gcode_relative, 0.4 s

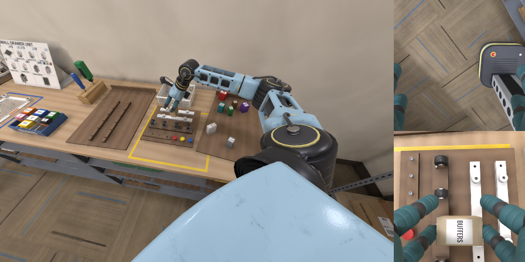R 585 -291 941, 39 30 -87, 60 -80 0, 40, tips 19 -28 131, 19 28 131, -19 30 131, -19 -30 131. L 378 426 1142, 0 0 -100, 0 -100 0, 112, tips 19 66 131, 19 -66 131, -19 -66 131, -19 66 131. Base. Head -41 53. Camera 109 -49 1398, 45 -40 -80, -66 -75 0

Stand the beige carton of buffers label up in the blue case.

T1 G91 G1 X-0.7 Y-1.4 Z-0.1 A0.0 B0.0 C0.0 S40.6
T1 M100 (middle) 0.0 -2.1 -0.9
T1 M100 (ring) 0.0 1.0 0.0
T2 G91 G1 X-0.9 Y-1.7 Z0.7
M100 (base) 12.7 9.7 0.0
